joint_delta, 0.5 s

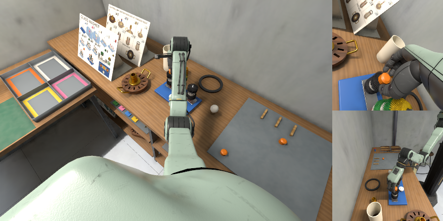R joints -40 43 78 2 -85 -4, 630 492 157, 0 -1 -100, 72 69 0, 36, tips 20 29 149, 31 83 150, 8 84 150, -13 49 80. Torso joints 658. Base. Camera 83 48 767, 42 38 -82, 67 -74 0

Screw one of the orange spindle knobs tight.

R548536428684485234489t500508499i499496499m501496499r500500499
